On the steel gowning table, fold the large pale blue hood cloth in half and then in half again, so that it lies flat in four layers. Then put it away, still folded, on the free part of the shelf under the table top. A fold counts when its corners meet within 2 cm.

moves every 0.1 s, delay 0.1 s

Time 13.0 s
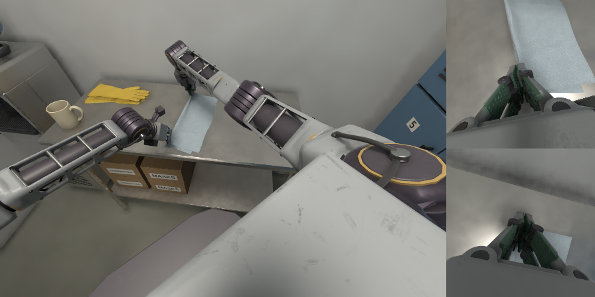C550 R460635455508591540598501480002e516581350 L444634377513579560598500480002e384577257

hold
hold
hold
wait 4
R510483497501499499500 L512485498500499500500
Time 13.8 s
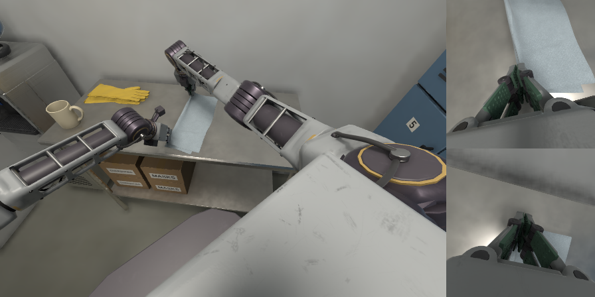C550 R460635455508591540598501480002e515581350 L444634377512579560598500480002e384577257

R518467498501498499500e522500508 L524471498500498500500
R524461498500497500500 L530464498500498501500
R524462498499497500500 L530465497500498501500
R525465497 L529466497500498500500e513484515
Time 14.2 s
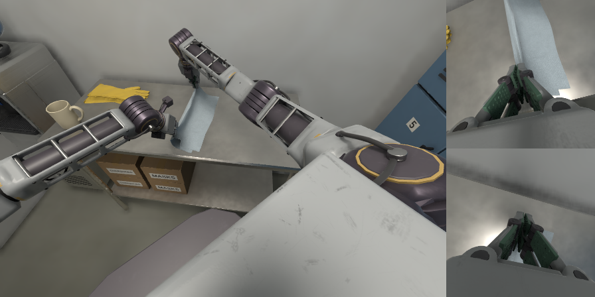C550 R467623455507591541599500483002e525582352 L453623377510579561598501483002e386573260

R526466496500499500500 L529468496499498500500
R529467495 L530468495
R531469495 L532469495500500500500
R532472494499500499500 L534470494
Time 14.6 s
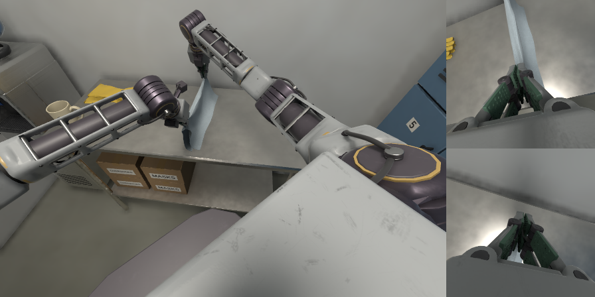C550 R479609453506591541599500485002e537583354 L466610375509579560599500485002e391567266

R534475494 L535473494
R535480494 L536479493
R536486494 L537485493
R537492494 L538491494
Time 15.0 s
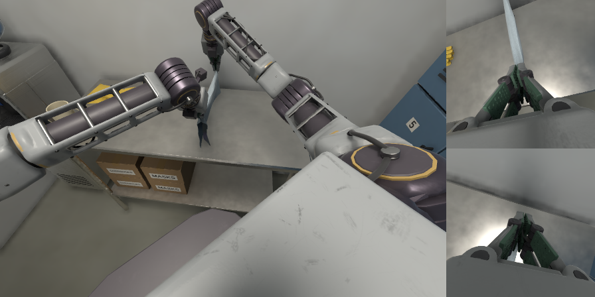C550 R493601451507591541599500485002e549583354 L481600373509579560599500485002e399562271

R538496493 L538496494
R538497493 L538498493
R535497493e529499495 L536498493
R522498495 L522498495
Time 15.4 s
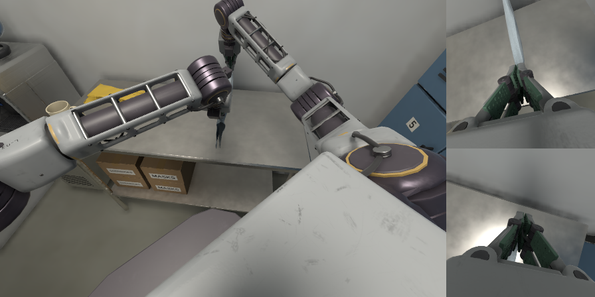C550 R509599449507591541599500485002e562584352 L498599370509579560599500485002e409560276

L507498497
hold
hold
hold
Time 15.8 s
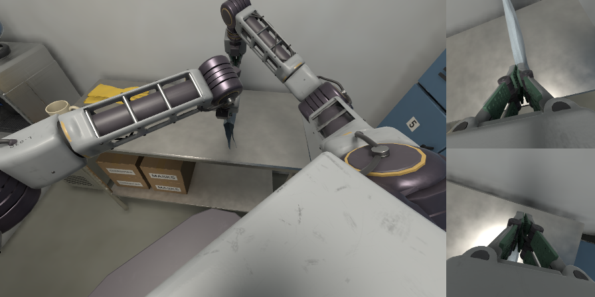C550 R512599448507591540599499485002e567583351 L501599370509579560599500485002e413560278

hold
R502498499
R502498500 L501498498
hold
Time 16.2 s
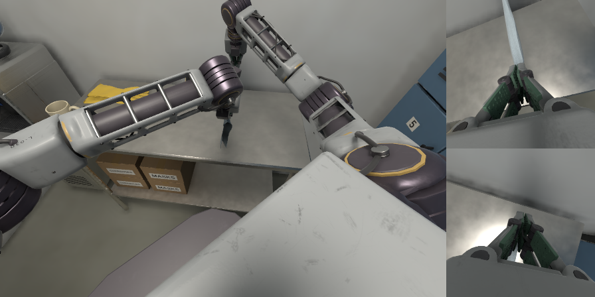C550 R513599448507591541599499485002e567583351 L501599370509579560599500485002e413560278

hold
hold
hold
hold
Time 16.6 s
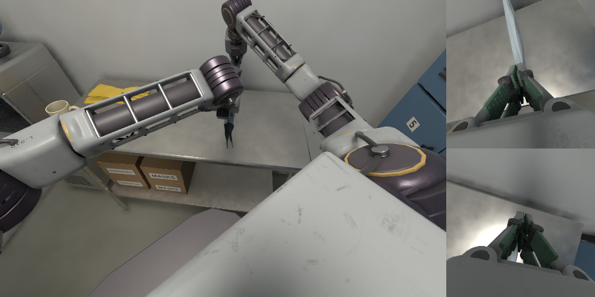C550 R513599448507591541599499485002e567583351 L502599370509579560599500485002e413560278

hold
hold
hold
hold
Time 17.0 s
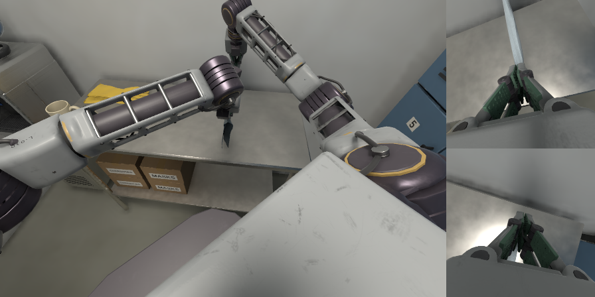C550 R513599448507591541599499485002e567583351 L502599370509579560599500485002e413560278

hold
hold
hold
hold
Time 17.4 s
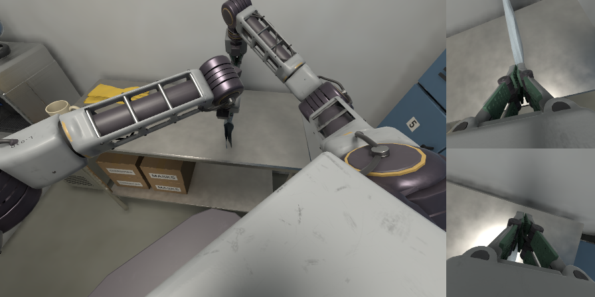C550 R513599448507591540599499485002e567583351 L502599370509579560599500485002e413560278

hold
hold
hold
hold
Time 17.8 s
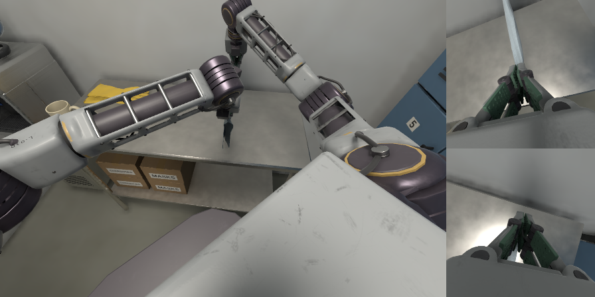C550 R513599448507591540599499485002e567583351 L502599370509579560599500485002e413560278

hold
hold
hold
hold
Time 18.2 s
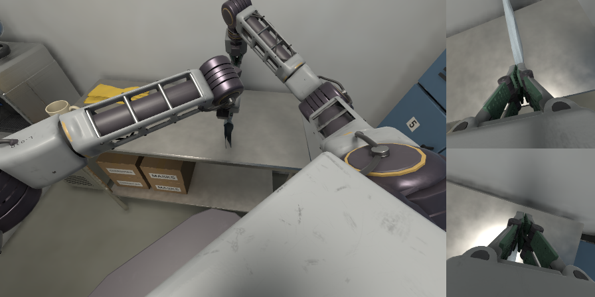C550 R513599448507591540599499485002e567583351 L502599370509579560599500485002e413560278

hold
hold
hold
hold
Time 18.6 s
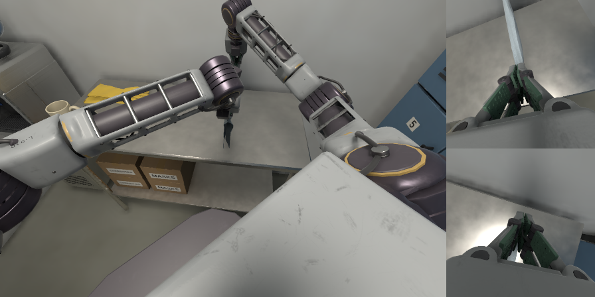C550 R513599448507591540599499485002e567583351 L502599370509579560599500485002e413560278

hold
hold
hold
hold
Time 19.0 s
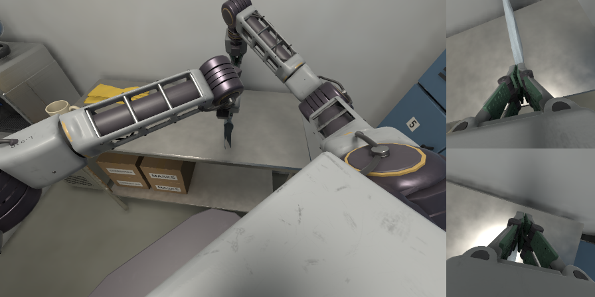C550 R513599448507591540599499485002e567583351 L502599370509579560599500485002e413560278

hold
hold
hold
hold
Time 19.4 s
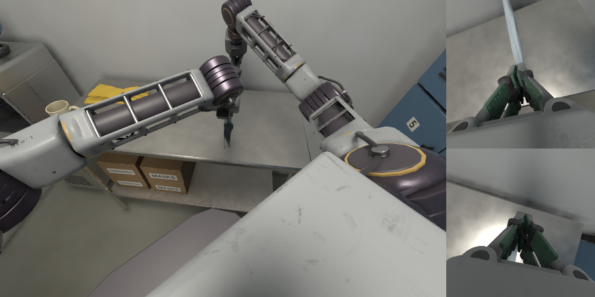C550 R513599448507591540599499485002e567583351 L502599370509579560599500485002e413560278

hold
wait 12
R498499499499500495500 L498499499499500493500
R496499500499500490500 L496500499498500486500
R493499500499500488500 L493501500498500483500
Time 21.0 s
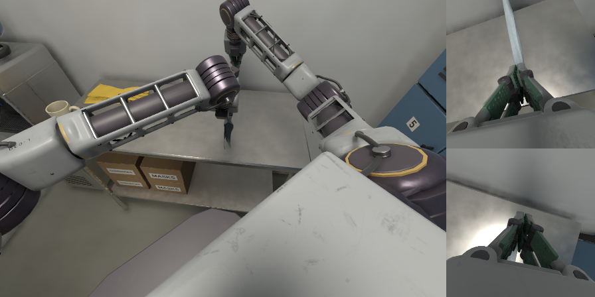C550 R512599449511591539599495485002e566583351 L501599370514579559599493485002e411561277

R494499499499500488500 L493501499498500483500
R495499499498500488500 L495500499498500483500
R496499499499500488500 L496500499498500483500
R495501499499500489500 L495500499498500482500
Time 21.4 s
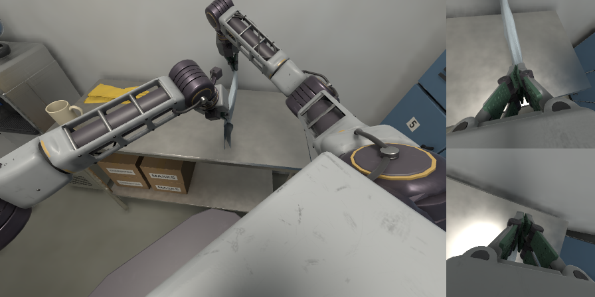C550 R510600449527589537596477485002e558580354 L499600370534575557594469486002e404570273

R494502500499500490500 L494500499498500482500
R490505500 L494500499498500483500
R488508500 L495501499498500484500
R488511500 L493504499498500487500
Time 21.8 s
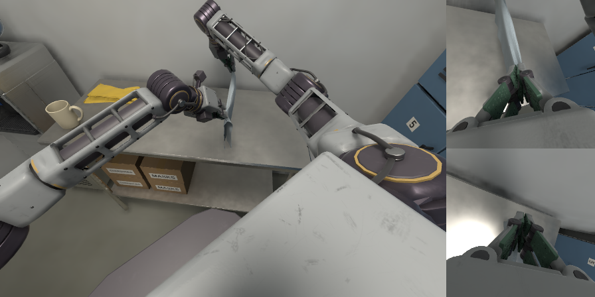C550 R507602450537586535593466486002e551579355 L496600371552566554583446488002e399580267

R488511500 L489507500499500490500
R486511499 L486512500500500494500
R486510500 L483515501
R485509500 L482515501
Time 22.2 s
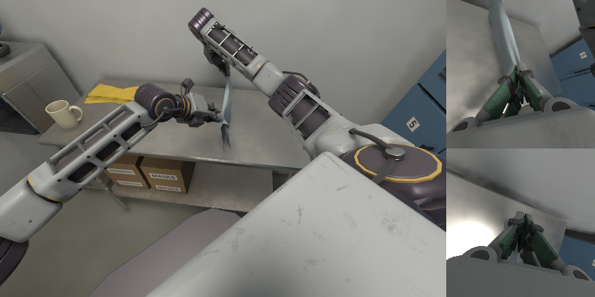C550 R501608450537586535593466486002e546580355 L491605371559560554576436489002e396587263

R486508500 L481514501
R485508500 L480514500
R486507501 L479513501
R486507500 L479512501
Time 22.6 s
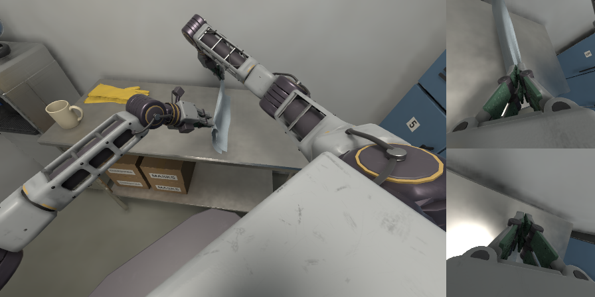C550 R495613452536586535593466486002e540580355 L483612373559560554576436489002e394590259

R486507500 L481511501
R491504499 L488506500
L496501499
L500498498
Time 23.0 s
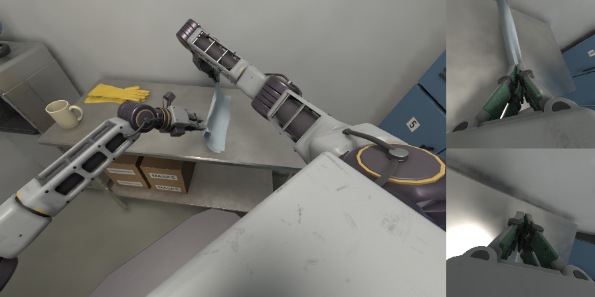C550 R491616452537586536593466486002e534580354 L477616374560560554575435488002e392592256

hold
L500498498
hold
R499498498 L499498498
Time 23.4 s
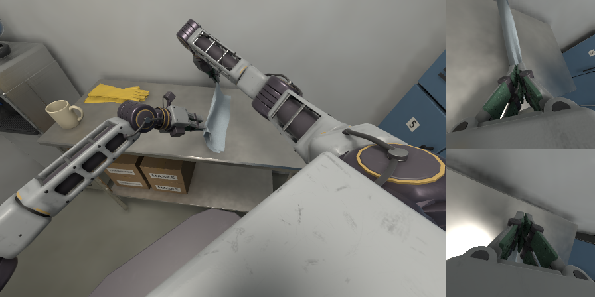C550 R491616452536586536593466486002e534580355 L477616374559560554576436489002e391592256

R498498498 L499498498
hold
hold
hold
R493485499501500505500 L494487499501500507500
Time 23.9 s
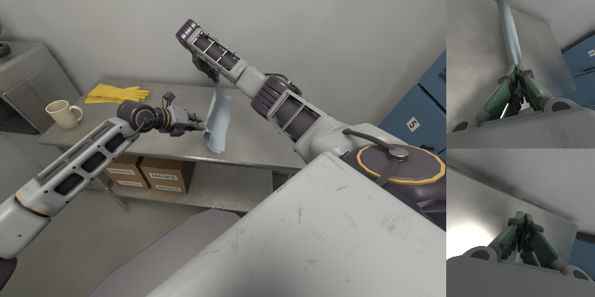C550 R490616452536586536593466486002e534580355 L476616374559560554576436489002e391592256

R485472500502500510500 L487475500502500515500
R482465501502500513500 L485468501502500519500
R481469501502500513500 L485471501501500519500
R477474502502500512500 L483473501502500519500
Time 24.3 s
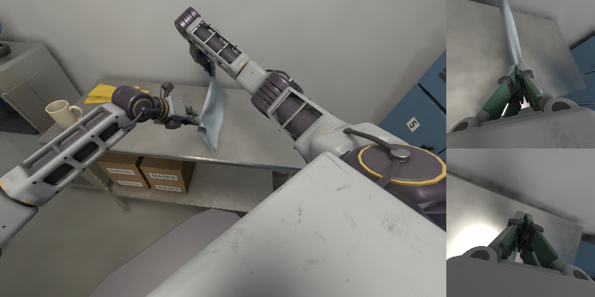C550 R485607453526589537596478485002e534578355 L472608374548568555586450487002e389583259

R473482502502500509500 L480476501502500518500
R470490502502500507500 L474484502502500517500
R469495502502500506500 L469492502502500517500
R469498502501499505500 L467496503502500517500
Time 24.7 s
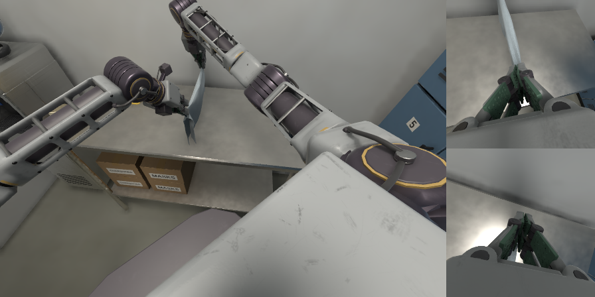C550 R474599455513591539599492485002e527573355 L464599376529577558596475486002e387570262

R472499501501499504500 L470497502502500516500
R489502499502500503500 L484501500501500512500
R507506497 L500505498501500507500
R520509496 L514509497
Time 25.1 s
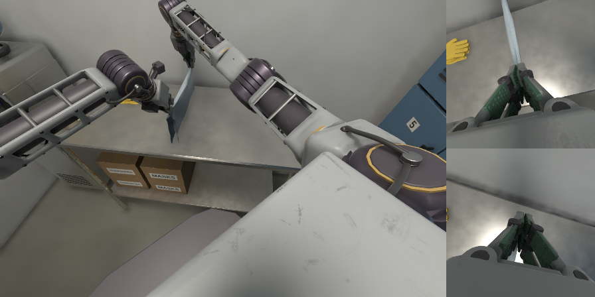C550 R464600456508591541599498486002e520570354 L453599377512579560599497485002e387565262

R523510496500500501500e521513502 L520510496e508501508
R522510496e521510502 L522510495e510502508
R522510495e519510502 L521509495
R521510495e517511500 L522511495500500500500
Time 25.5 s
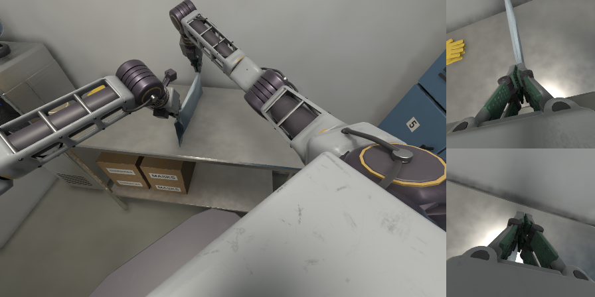C550 R472605455507591541599499485002e530577355 L460604376509579561599500485002e389565264

R522510496 L522512495
R522511496 L522512495
R522513495 L522514495
R521514495 L521515495
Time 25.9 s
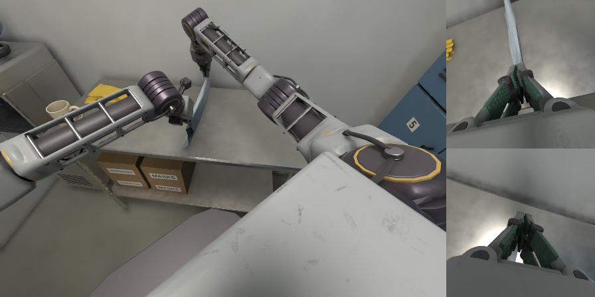C550 R481610454507591541599499485002e540583354 L469610375509579561599499485002e394568267

R519514496 L519513496
R512508497 L512508497
hold
hold
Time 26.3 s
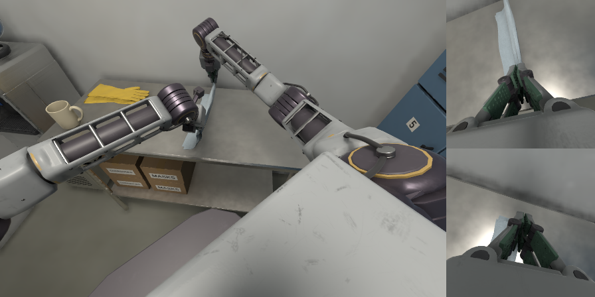C550 R488616452506591541599500485002e547587352 L477616374509579560599500485002e398570269

hold
hold
R499497499500500501500 L499497498
R492489500500500506500 L490489499499500496500
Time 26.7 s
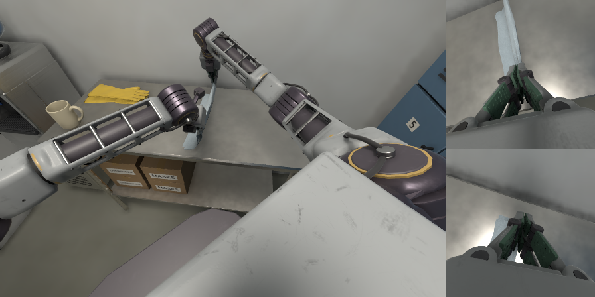C550 R488616452507591541599499485002e547587353 L477616374510579560599499485002e398571269

R484480501501500511500 L481481501499500491500
R480475501502500513500 L475477501499500489500
R479475501502500513500 L476478501498500488500
R479476502502500513500 L477477502498500488500
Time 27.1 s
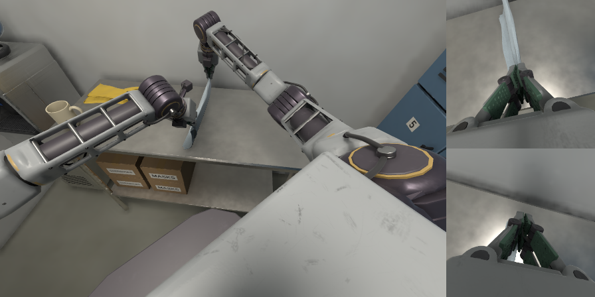C550 R483610453495591542598512485002e546587353 L470610374517579559598489486002e392571265

R479478502502500514500 L477478502499500489500
R478484502502500512500 L475482502499500490500
R476489501501500510500 L474487502499500490500
R478494501501500509500 L473492502499500491500
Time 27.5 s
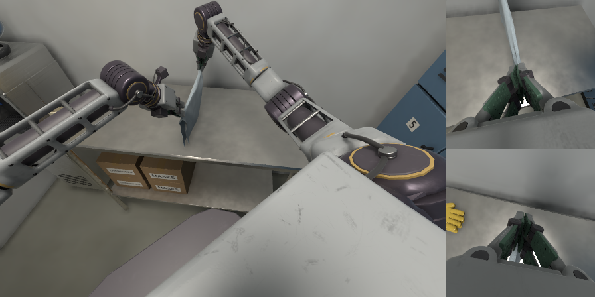C550 R474602455478587544594531486002e543586353 L460602376530576557595473486002e386572260

R484497501502500508500 L476495501499500492500
R499503498502500505500 L488500500499500494500
R514506496 L502504498499500496500
R522508496500500501500 L514507496
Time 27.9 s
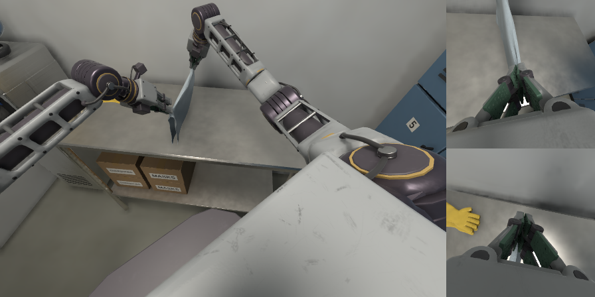C550 R468602456470584545591540487002e542588352 L451600377539573556591461486002e383575257

R521509496 L520510495
R520509496 L522511495
R520509496 L522510495
R520510496 L521510496
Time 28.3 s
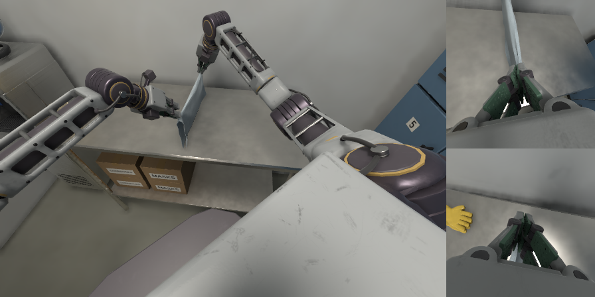C550 R476606454469583545590541487002e550592350 L458605376540573556591460487002e384577258

R520510496 L521511496
R520511496 L522512495
R520512496 L522514494
R520513496 L521515495
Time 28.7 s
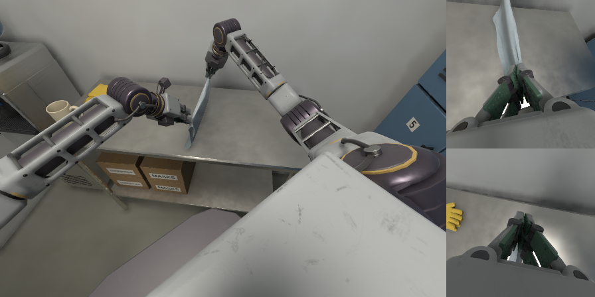C550 R485611453469583545590541487002e558596348 L467610375540573556591460487002e388579260

R518513496e514503496 L520514496
R511507497 L512508496
R504501498
L499498498
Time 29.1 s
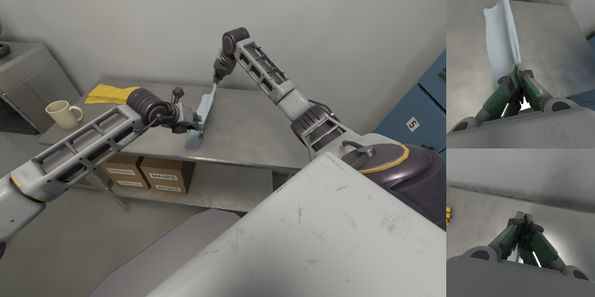C550 R492617452469584545590541487002e564597345 L475616374540573556591460487002e391582261

hold
R499498499
hold
R505502498500500498500 L506503498501500501500
